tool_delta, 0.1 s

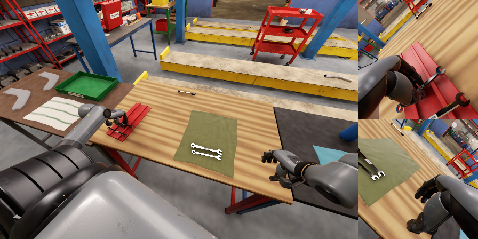R 349 507 184, 0 100 0, 11 0 99, 50, tips 17 13 124, 27 80 125, 6 80 124, -16 80 121. L -341 624 498, 1 100 0, -45 0 -90, 5, tips 17 -36 123, 25 -59 125, 6 -56 125, -13 -41 58. Base. Camera 651, 0 76 65, 100 0 0

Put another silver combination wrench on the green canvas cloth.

R500500500500500500499t499500500i500500500m500500500r500500500 L500500494500500500495t502489497i500505499m500506497r500500500
